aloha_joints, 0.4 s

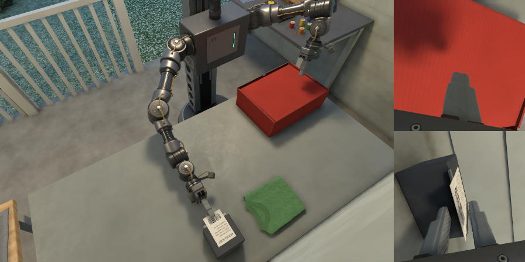R joints 74 47 -95 47 16 -3 3, 843 -550 855, 100 -4 -6, 6 -1 100, 25. L joints 114 41 -83 107 -80 19 -15, 539 195 983, 23 -37 -90, 0 -93 38, 0. Torso joints 547. Base. Camera 1047 -690 1777, -51 27 -82, 52 85 -5
[1.989, 0.724, -1.456, 1.860, -1.391, 0.329, -0.255, 0.00, 1.284, 0.817, -1.653, 0.827, 0.286, -0.061, 0.058, 0.23, 0.547, 0.000, 0.000, 0.000]

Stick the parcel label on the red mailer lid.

[1.989, 0.724, -1.457, 1.860, -1.390, 0.330, -0.255, 0.00, 1.285, 0.810, -1.651, 0.813, 0.283, -0.055, 0.059, 0.26, 0.547, 0.000, 0.000, 0.000]
